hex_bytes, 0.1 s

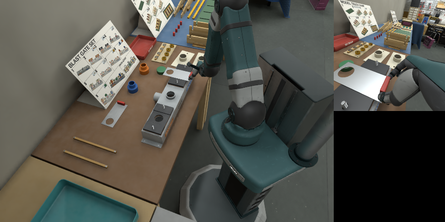R 95 886 966, -48 85 20, 39 1 92, 24, tips 14 20 124, 14 73 125, 6 45 63. Base. Camera 1801, -3 78 63, 100 4 0

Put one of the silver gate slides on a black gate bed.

800800800800800800BC27FA7BC8077FB842807800800800800800800
